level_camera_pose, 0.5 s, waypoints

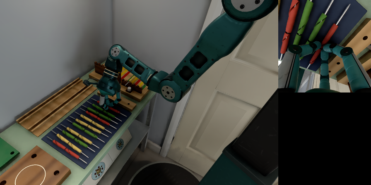R -75 631 595, 0 100 0, 49 0 87, 4, tips 0 -19 153, 5 3 151, -6 4 148. Base. Camera 653, 7 67 74, 99 -10 0
R481658399500600500549500587004t500500500i500500500m500500500 B500500500

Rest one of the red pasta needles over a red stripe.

R482652399500600500549500587017t500527485i473485476m521487482
